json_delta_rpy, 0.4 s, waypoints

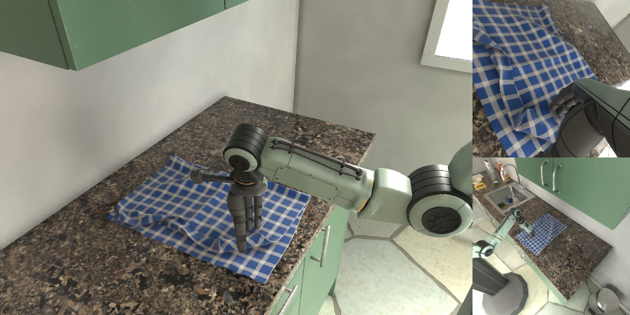R -54 559 39, -29 -20 -93, 81 47 -36, 86, tips 19 4 149, 27 109 150, 5 108 150, -16 109 145. Camera -571 223 681, 68 46 -57, 54 -84 -3

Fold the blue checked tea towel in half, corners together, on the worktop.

{"arm": {"position": {"x": -0.7, "y": -1.0, "z": -4.6}, "rotation": {"roll": 2.3, "pitch": -4.1, "yaw": -0.1}, "grip": 0.71, "thumb": {"thumb_x": 0.0, "thumb_y": 2.7, "thumb_z": 0.0}, "index": {"index_x": 0.0, "index_y": -0.9, "index_z": 0.0}, "middle": {"middle_x": 0.0, "middle_y": -0.9, "middle_z": 0.0}, "ring": {"ring_x": 0.0, "ring_y": -5.9, "ring_z": 0.0}}}
